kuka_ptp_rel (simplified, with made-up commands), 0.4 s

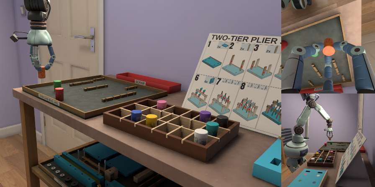R joints -57 19 112 -11 44 4, 230 371 104, 0 0 -100, 50 87 0, 24, tips 0 -19 146, 19 11 146, -18 10 146. Torso joints 230. Base. Camera 84 -712 280, 48 84 -26, 87 -49 4

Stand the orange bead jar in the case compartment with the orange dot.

PTP_REL {A1 8.88, A2 -5.12, A3 3.87, A4 1.30, A5 -0.04, A6 -9.84}
GRIP(9.9)
